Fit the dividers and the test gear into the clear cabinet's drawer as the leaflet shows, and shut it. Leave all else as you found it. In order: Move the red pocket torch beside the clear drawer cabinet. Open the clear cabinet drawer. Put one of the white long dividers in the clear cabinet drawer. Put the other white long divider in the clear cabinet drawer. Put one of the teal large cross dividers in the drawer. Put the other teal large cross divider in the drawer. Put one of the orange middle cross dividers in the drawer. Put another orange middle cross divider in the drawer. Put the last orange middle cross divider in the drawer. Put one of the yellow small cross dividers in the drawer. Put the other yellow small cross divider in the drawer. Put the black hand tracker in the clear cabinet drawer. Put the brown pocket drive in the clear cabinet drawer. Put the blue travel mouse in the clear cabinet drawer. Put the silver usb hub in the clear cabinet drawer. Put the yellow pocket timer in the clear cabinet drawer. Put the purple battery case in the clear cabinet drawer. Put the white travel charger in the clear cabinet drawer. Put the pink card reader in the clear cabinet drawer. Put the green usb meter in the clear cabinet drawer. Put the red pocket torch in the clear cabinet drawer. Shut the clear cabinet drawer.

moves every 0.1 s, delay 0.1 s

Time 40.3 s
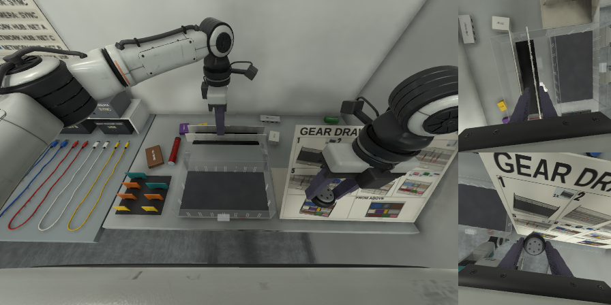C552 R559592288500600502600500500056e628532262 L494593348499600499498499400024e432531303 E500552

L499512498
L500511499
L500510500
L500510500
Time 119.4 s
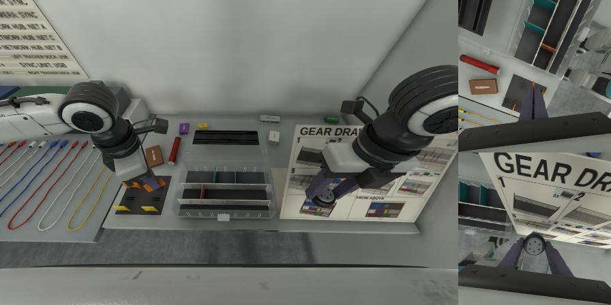C552 R559592288500600502600500500056e628532262 L448602301499600499553499415002e376534272 E500552

L530499501500483499500
L528500500500482500500
L527500501500482500500
L527501501500483499500
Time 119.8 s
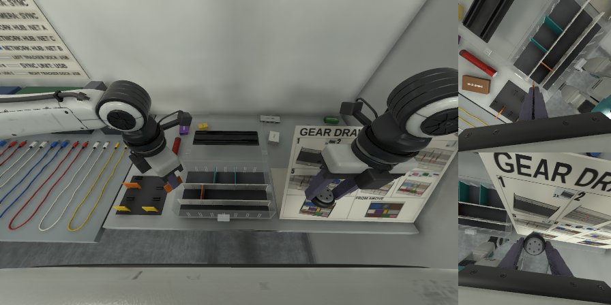C552 R559593288500600502600500500056e628532262 L461602302499600498573499432002e387534283 E500552

L526501501501483499500
L526501500501483500500e522498517
L527501500500483500500
L527500501500482499500
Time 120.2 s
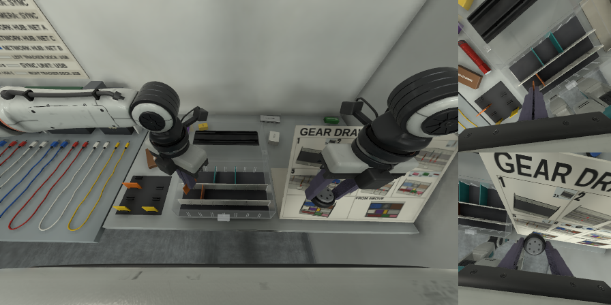C552 R559593288500600502600500500056e628532262 L473603302500600499588500453002e397534291 E500552

L527500501500482499500
L526501501500483499500
L526501501500483500500
L524502501500483500500
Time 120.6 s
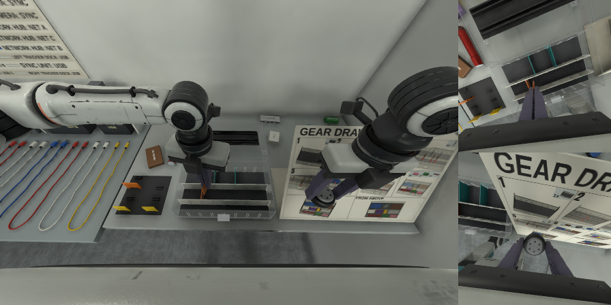C552 R559593288500600502600500500056e628532262 L484603302500600499598499479002e408534297 E500552

L522504501500484500500e520499508
L517507500501490499500
L513508500
L509510500
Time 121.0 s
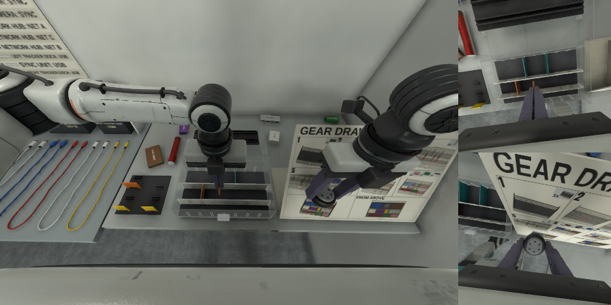C552 R559592288500600502600500500056e628532262 L493604302501600499600499498002e418534301 E500552

L506510500
L504510500
L502509500
L500508500
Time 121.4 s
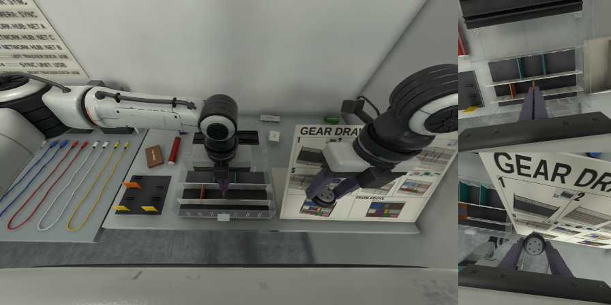C552 R559592288500600502600500500056e628532262 L495609302501600499600499498002e421536301 E500552

L500506501
L500503501
L500501500
hold
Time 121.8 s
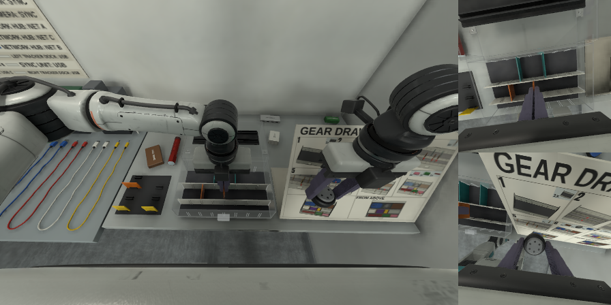C552 R559592288500600502600500500056e628532262 L495611303501600500600499498002e421538301 E500552

hold
L500500499
hold
L500500499
L501500499
hold
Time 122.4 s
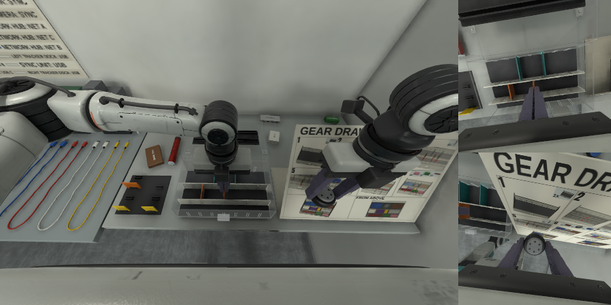C552 R559592288500600502600500500056e628532262 L495611302501600500600499498002e421538301 E500552

L500501499
L500502500
L500503500
hold
hold
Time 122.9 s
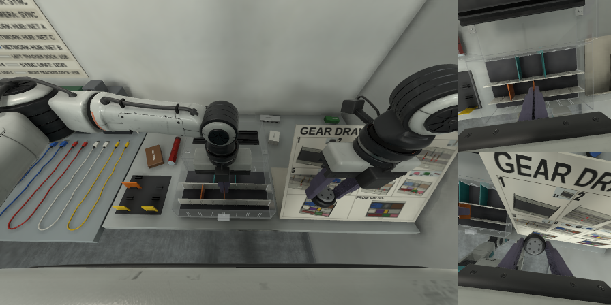C552 R559592288500600502600500500056e628532262 L496611302501600499600499498002e421538302 E500552

hold
hold
L499502501
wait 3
L500502501
hold
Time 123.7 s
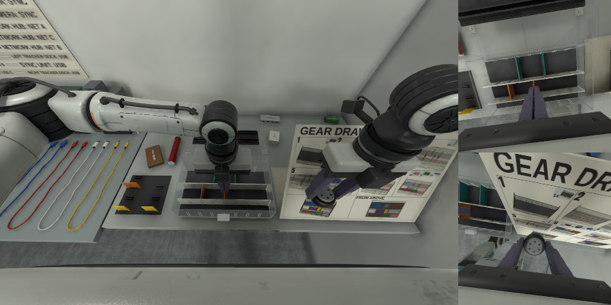C552 R559592288500600502600500500056e628532262 L496611302501600499600499498002e421538302 E500552

hold
L500503501500500500500
hold
L499504500
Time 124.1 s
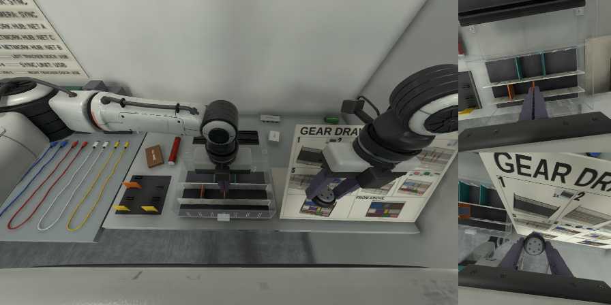C552 R559592288500600502600500500056e628532262 L496611302501600499600499498002e421538302 E500552

hold
hold
hold
L500503501
L500502501
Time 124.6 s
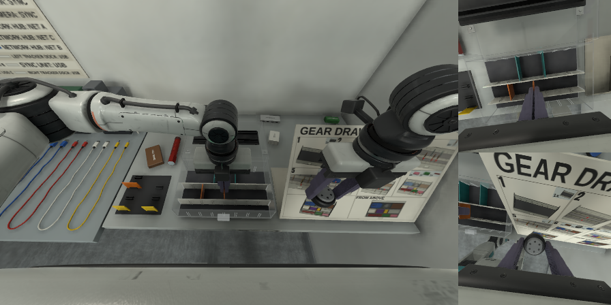C552 R559592288500600502600500500056e628532262 L496611302501600498600499498002e421538302 E500552

hold
L500502501
hold
hold
hold
L500503501
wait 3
L499503502500500500500
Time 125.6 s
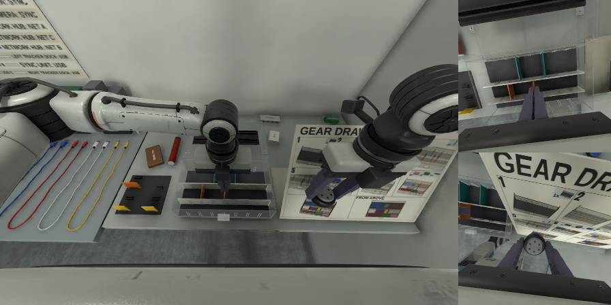C552 R559592288500600502600500500056e628532262 L496611303501600498600499498002e421538302 E500552

L499503502499500500500
hold
hold
L500499501500500500500
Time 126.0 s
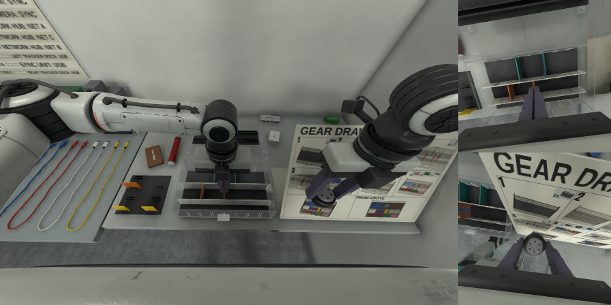C552 R559592288500600502600500500056e628532262 L495612303501600497600499498002e421539301 E500552

hold
hold
L500500501
L500500501501500500500
L500501501502500500500
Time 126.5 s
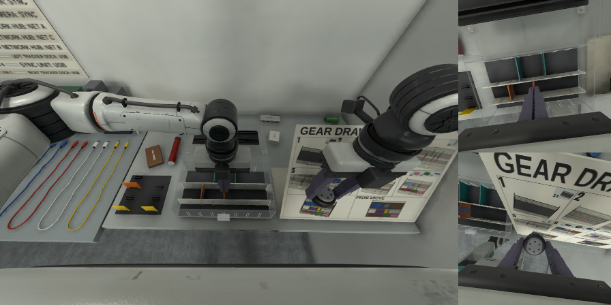C552 R559592288500600502600500500056e628532262 L495612303501600497600499498002e421539301 E500552

L500501500
L500501499501500500500
L500500499501500500500
hold
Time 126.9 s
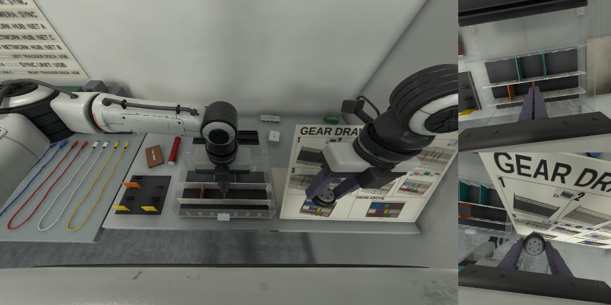C552 R559592288500600502600500500056e628532262 L495612303501600499600499498002e421539301 E500552

L500500500
hold
hold
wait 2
L500501500
